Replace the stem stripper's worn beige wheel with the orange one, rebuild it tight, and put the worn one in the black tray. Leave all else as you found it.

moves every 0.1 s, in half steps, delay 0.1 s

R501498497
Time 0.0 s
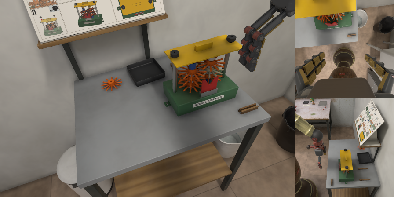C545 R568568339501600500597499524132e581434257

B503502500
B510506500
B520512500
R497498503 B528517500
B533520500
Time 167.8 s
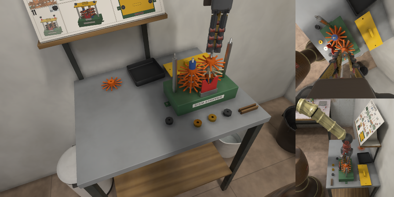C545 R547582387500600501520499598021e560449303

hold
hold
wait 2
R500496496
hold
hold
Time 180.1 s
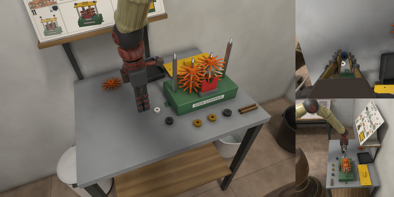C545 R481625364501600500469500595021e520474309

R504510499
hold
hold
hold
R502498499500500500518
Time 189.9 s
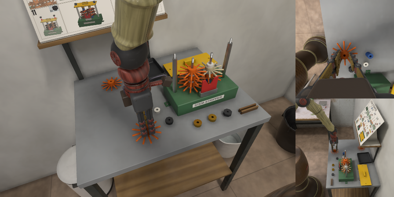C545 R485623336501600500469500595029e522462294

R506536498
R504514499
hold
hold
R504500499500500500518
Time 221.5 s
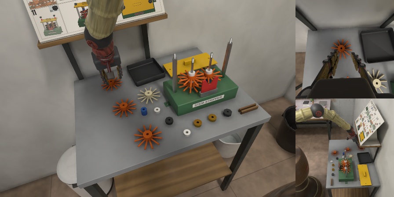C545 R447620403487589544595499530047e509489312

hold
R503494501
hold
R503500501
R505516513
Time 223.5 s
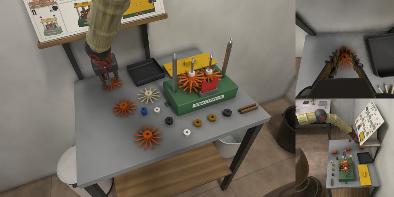C545 R443628411485586549595499530034e505500315

hold
hold
hold
hold
R505488492
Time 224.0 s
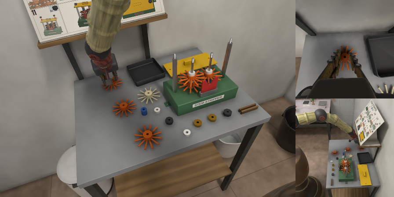C545 R443628411485586549595499530029e505500315

R508476482
R507470478
hold
hold
hold
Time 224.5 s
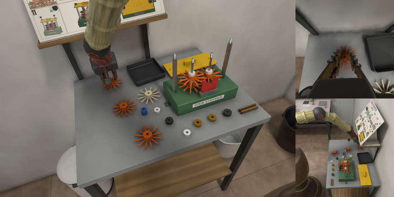C545 R444624408485585550595499531029e506495313

hold
R531480491501502502500
R559464482501506502500
R587446476500510500500
R600440475497514499500
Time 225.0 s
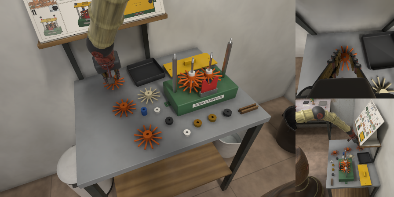C545 R449622407485585550596500529029e510491312

R605438478497514499500
R603440478499514498500
R603438478499514498500
R603434478499514498500
R603432478499514498500
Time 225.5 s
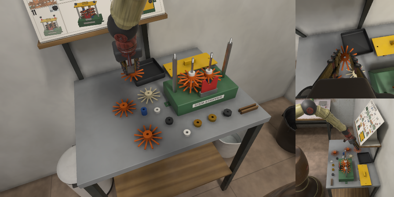C545 R474607401491585551598500518029e524474304

R605434478499514498500
R602436476499514498500
R602436475499514498500
R602436476499514498500
R603436478497516499500
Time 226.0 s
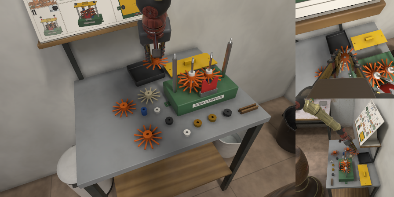C545 R500591395497585552600500507029e540459293

R604436480497516499500
R604438480499514498500
R606444480499514498500
R607450479499514498500
R606466480500514500500
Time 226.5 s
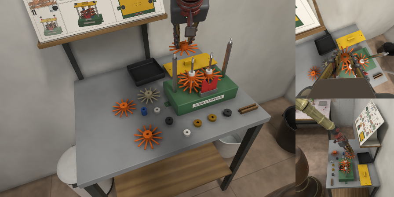C545 R525576390503585552600500495029e553446281

R598484482500512500500
R572514486497510499500e513498506
R543534490499508498500e501512521
R519540495499506498500
R509530495
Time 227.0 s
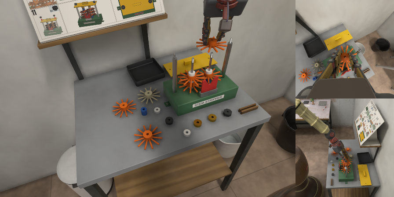C545 R546575386507586551599500486029e560443278

R503510497
hold
hold
hold
R502502499
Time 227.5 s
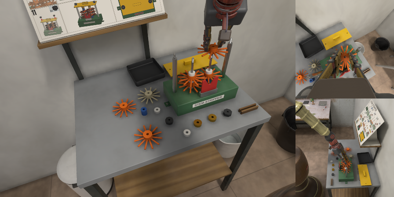C545 R547580385509586551599499484029e560445279

R502506499
R504508499
R504506499
R503506497
R503506497
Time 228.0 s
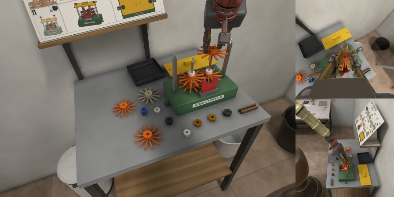C545 R547582385508586551599499484029e559447279

hold
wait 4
R503498497
hold
hold
R503518497
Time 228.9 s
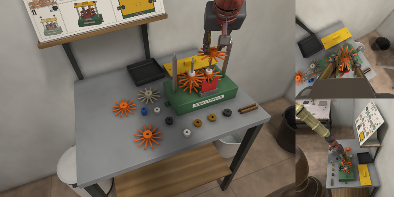C545 R547583385508586551599500484029e559448279

R503538497
R504550499
R504548499
R504546499
R503544497
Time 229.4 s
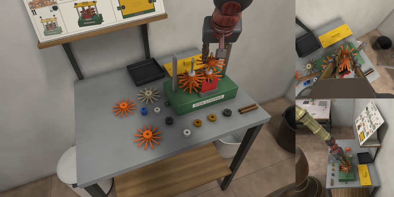C545 R547594385508586550599500484029e559454282

R504534499
R504522499
R504508499
hold
hold
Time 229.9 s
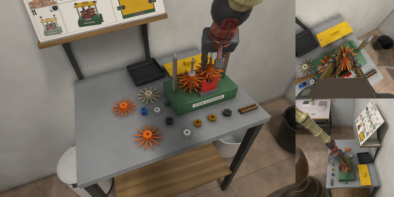C545 R547600385508586551599500484029e558461284

R504504499500500500519
hold
hold
hold
hold
R501498497
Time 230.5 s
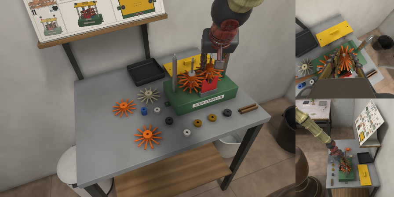C545 R547600385508586551599500484038e558461284

hold
hold
hold
hold
R502472499
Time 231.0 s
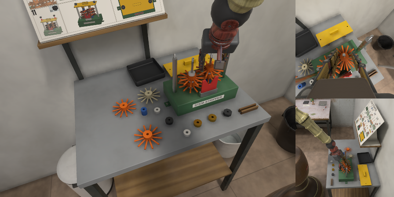C545 R547600385509586551599499484048e558461284

R502446499
R503426501
R504428499
R503428497496490500500
R499434492494480500503
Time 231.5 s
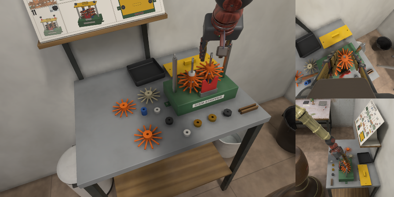C545 R547588385508586551599500485048e559452280

R491456482492474501500
R485482471492470501500
R483496466491470499500
R485500467493470498494
R486506469493472498500
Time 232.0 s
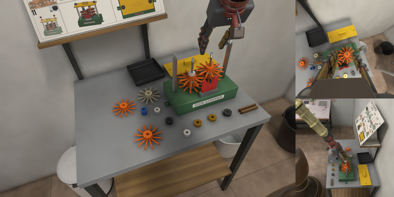C545 R544579380497589546600499507051e560437282

R487514471493474498500
R486516473493476498504
R487514471493474498500
R485512471493474498500
R486512473494474500500
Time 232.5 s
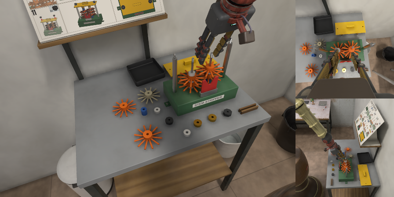C545 R540583373490591539596498530045e560435285

R484518468493468498500
R474538448487446494500
R462560429482424487503
R456570418483412483500
R455572414487408482496
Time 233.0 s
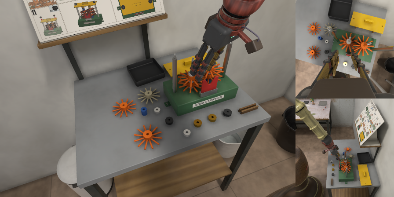C545 R534592362481595524576499565045e559439287

R459574415489408481500
R463578420492410478494
R467584429495410476500
R472586442499416479500
R485576465501434485500
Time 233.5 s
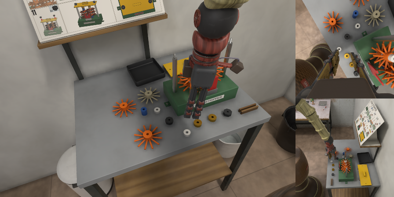C545 R522612342492600502504499600039e546450297

R496558482503456490500
R502530495502478495500
hold
hold
hold
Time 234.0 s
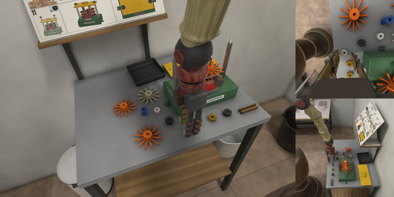C545 R520626338500600501468500595040e537458303

hold
hold
R500496500
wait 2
R502500499
R501512497
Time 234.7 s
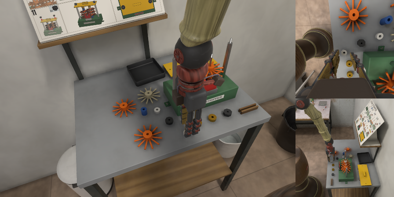C545 R519625338500600501469499595040e537458303

R500524496
R500526496
R499520498
R501510497
hold
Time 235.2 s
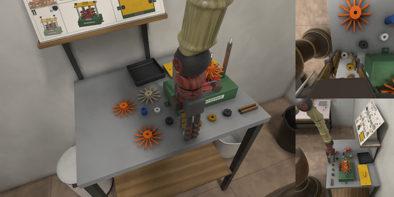C545 R519631338500600501469499595040e535462306

R503498497
hold
R502498499500500500473
hold
hold
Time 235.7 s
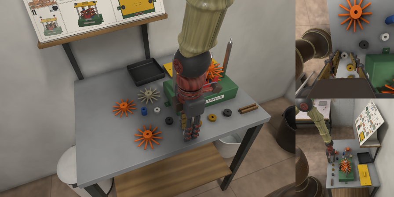C545 R519631338500600501469499595040e535463306

hold
hold
hold
hold
hold
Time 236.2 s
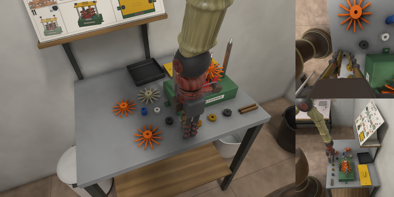C545 R519631338500600501469499595022e535463306

hold
hold
R502494499
R501480497
R501464497
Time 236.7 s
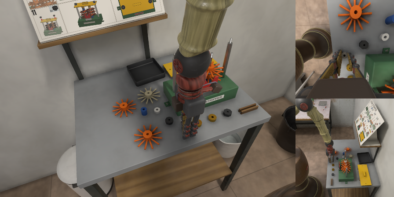C545 R519631338500600501469499595021e535463306

R501458497
R504462499
R504476500
hold
hold
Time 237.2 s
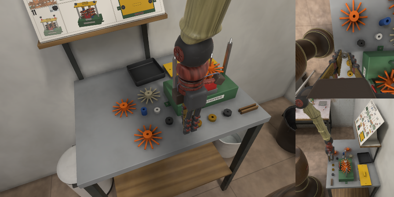C545 R519623337500600501469499595021e538457302

hold
R506470504
R512440510
R524418529
R534414545
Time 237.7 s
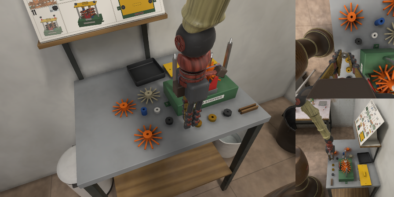C545 R521616339500600501469499595021e540453299

R537414563
R536416572
R538422573
R540424573
R543426574
